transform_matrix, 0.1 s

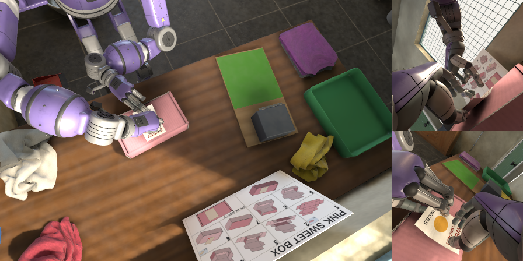R 585 -32 110, 0 0 -100, 1 100 0, 25, tips 15 27 124, 23 67 126, 6 67 125, -10 40 66. L 522 -22 116, 71 43 -56, -60 -6 -80, 35, tips 14 -20 124, 24 -70 125, 6 -69 125, -10 -40 66. Base. Camera 823 -44 843, -20 20 -96, 47 88 8
right matrix: -1.000 0.010 0.002 0.585 0.010 1.000 -0.001 -0.032 -0.002 -0.001 -1.000 0.110; gripper: 0.025; thumb: 0.015 0.027 0.124; index: 0.023 0.067 0.126; middle: 0.006 0.067 0.125; ring: -0.010 0.040 0.066
left matrix: 0.375 -0.598 0.708 0.522 -0.902 -0.059 0.428 -0.022 -0.214 -0.799 -0.562 0.116; gripper: 0.035; thumb: 0.014 -0.020 0.124; index: 0.024 -0.070 0.125; middle: 0.006 -0.069 0.125; ring: -0.010 -0.040 0.066
base: 0.000 0.000 0.000

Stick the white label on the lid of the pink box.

right matrix: -1.000 0.010 0.003 0.582 0.010 1.000 0.000 -0.021 -0.003 0.000 -1.000 0.095; thumb: 0.014 0.027 0.125
left gripper: 0.034; thumb: 0.015 -0.021 0.125; middle: 0.007 -0.068 0.125; ring: -0.010 -0.040 0.065
